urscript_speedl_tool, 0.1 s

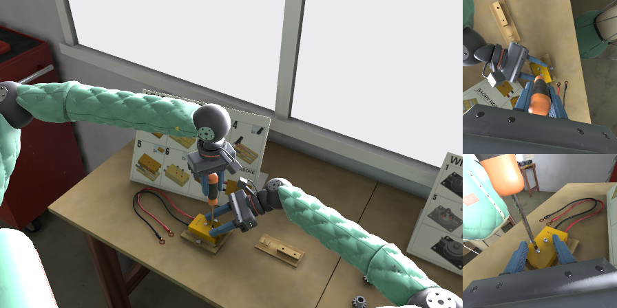R -44 945 791, -89 40 -20, -22 0 98, 50. L -39 793 785, 0 100 0, -90 -1 -44, 29. Base. Camera 1858, 1 65 76, 100 -1 0

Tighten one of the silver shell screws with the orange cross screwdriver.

speedl(in_tool([0.000, 0.000, 0.000, 0.00, 0.00, 0.00]), a=5) # right
rq_move(140) # right
speedl(in_tool([0.002, -0.017, 0.006, -0.04, 0.01, -2.24]), a=5) # left
rq_move(210) # left
set_base([0.000, 0.000, 0.00])
